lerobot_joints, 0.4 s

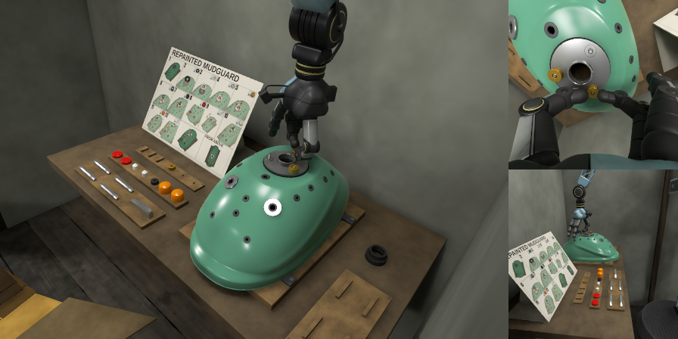R joints 18 58 10 94 -18 29 -52, 747 -127 210, 0 0 -100, 57 82 0, 14, tips 0 -20 158, 30 99 175, 0 17 160, -30 100 174. Torso joints 763. Base. Camera 148 -490 626, 64 52 -57, 66 -74 7
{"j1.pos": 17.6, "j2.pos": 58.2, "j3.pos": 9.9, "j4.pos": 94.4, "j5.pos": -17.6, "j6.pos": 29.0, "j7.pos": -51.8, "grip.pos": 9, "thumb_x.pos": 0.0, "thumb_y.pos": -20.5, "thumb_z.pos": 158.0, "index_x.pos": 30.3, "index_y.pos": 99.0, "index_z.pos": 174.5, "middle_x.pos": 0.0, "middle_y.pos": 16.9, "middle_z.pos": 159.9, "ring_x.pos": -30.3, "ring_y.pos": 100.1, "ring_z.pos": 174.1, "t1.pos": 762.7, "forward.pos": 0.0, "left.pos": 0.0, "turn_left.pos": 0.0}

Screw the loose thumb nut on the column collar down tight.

{"j1.pos": 10.0, "j2.pos": 57.9, "j3.pos": -0.7, "j4.pos": 93.9, "j5.pos": 1.3, "j6.pos": 28.3, "j7.pos": -15.3, "grip.pos": 0, "thumb_x.pos": 0.0, "thumb_y.pos": -9.5, "thumb_z.pos": 152.0, "index_x.pos": 30.3, "index_y.pos": 94.7, "index_z.pos": 176.0, "middle_x.pos": 0.0, "middle_y.pos": -0.5, "middle_z.pos": 150.4, "ring_x.pos": -30.3, "ring_y.pos": 97.4, "ring_z.pos": 175.7, "t1.pos": 762.7, "forward.pos": 0.1, "left.pos": 0.0, "turn_left.pos": 0.0}
